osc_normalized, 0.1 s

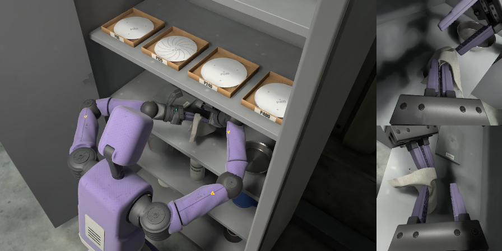R 519 -16 149, 20 79 -58, 79 22 57, 34. L 506 25 118, 65 -70 -31, -73 -68 0, 3. Camera -225 -531 1110, 51 42 -75, 63 -78 0

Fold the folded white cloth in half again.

[0.002, -0.015, -0.002, 0.000, 0.000, 0.000, 0.00, 0.000, 0.000, 0.000, 0.000, 0.000, 0.000, 0.99]
